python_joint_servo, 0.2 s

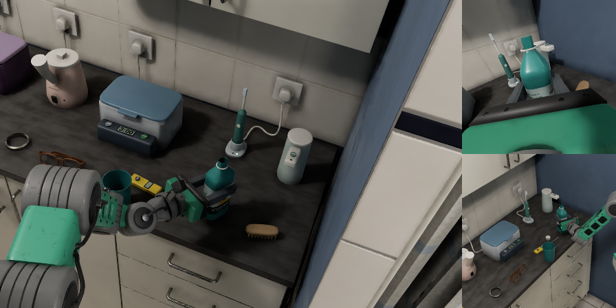R joints -63 26 45 82 58 -32 -131, 555 410 121, 95 27 -16, 28 -96 0, 50. Torso joints 548. Camera 144 -296 1026, 36 61 -70, 91 -41 11
arm.servo_j([-1.096, 0.448, 0.781, 1.435, 1.004, -0.554, -2.279])
arm.gripper.move(0.050)
torso.move(0.548)

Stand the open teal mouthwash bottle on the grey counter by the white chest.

arm.servo_j([-1.094, 0.523, 0.796, 1.375, 1.044, -0.580, -2.237])
arm.gripper.move(0.040)
